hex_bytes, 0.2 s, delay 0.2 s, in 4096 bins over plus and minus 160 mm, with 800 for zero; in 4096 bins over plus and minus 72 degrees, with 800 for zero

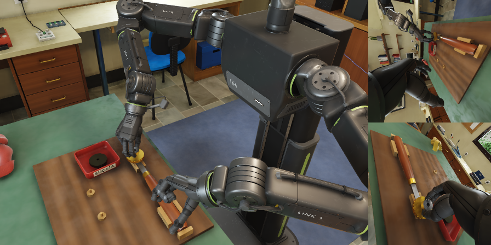R -141 660 692, 1 100 2, -37 3 -93, 20, tips 12 23 104, 20 56 106, 6 57 106, -8 36 47, -18 35 43. L -30 541 386, -62 73 -29, 43 0 -90, 70, tips 13 2 105, 20 -80 105, 5 -80 105, -8 -34 56, -18 -33 50. Base. Camera 723, 1 62 78, 100 -1 0

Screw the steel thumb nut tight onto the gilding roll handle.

82D7EF80381E81493AEE68008008008008008008008008008008008008008008007FE7FB80180080080021F800800800800800800800800800800800800800800800800800800
